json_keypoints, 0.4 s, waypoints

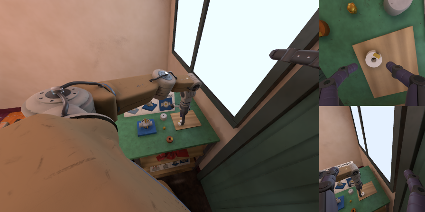R 387 10 594, 74 62 -27, 60 -79 -16, 126, tips 0 -74 146, 0 74 147. L 498 312 70, -1 -1 -100, 71 70 -1, 56, tips 0 37 146, 0 -36 146. Base. Head 49 45. Camera 73 62 669, 47 54 -70, 75 -66 0
{"right": {"points": [297.6, -63.8, 625.9, 343.0, 67.6, 605.2, 430.1, -47.4, 582.0], "thumb": [0.0, -74.4, 146.1], "index": [0.0, 73.6, 146.7]}, "left": {"points": [499.4, 313.3, 189.9, 525.4, 338.9, 69.4, 471.4, 285.5, 70.3], "thumb": [0.0, 36.6, 145.9], "index": [0.0, -35.9, 146.2]}, "base": [0.0, 0.0, 0.000], "head": [0.852, 0.779]}

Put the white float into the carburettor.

{"right": {"points": [297.2, -64.2, 626.1, 342.4, 67.2, 605.6, 429.7, -47.6, 582.4]}, "left": {"points": [504.4, 314.2, 145.8, 530.0, 341.9, 25.7, 478.4, 285.8, 25.9], "thumb": [0.0, 36.5, 145.9], "index": [0.0, -36.7, 146.2]}, "head": [0.850, 0.778]}
